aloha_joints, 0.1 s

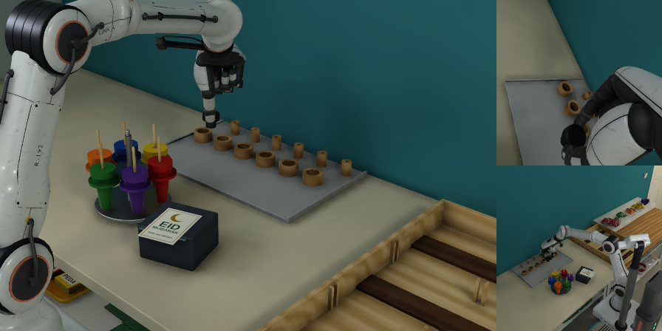R joints -8 17 86 15 55 -66, 691 194 175, 3 1 -100, 71 71 3, 17, tips 22 40 176, 21 93 178, 9 64 89, -14 61 79, -31 59 72. Torso joints 422. Base. Camera -350 -895 779, 66 61 -44, 68 -73 0
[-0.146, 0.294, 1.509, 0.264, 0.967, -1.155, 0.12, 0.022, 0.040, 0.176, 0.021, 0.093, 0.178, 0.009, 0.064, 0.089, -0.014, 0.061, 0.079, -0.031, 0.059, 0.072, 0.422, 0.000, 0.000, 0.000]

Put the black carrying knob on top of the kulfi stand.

[-0.131, 0.285, 1.489, 0.285, 1.128, -1.368, 0.01, 0.023, 0.059, 0.171, 0.024, 0.074, 0.172, 0.009, 0.064, 0.089, -0.015, 0.061, 0.079, -0.031, 0.059, 0.072, 0.422, 0.000, 0.000, 0.000]
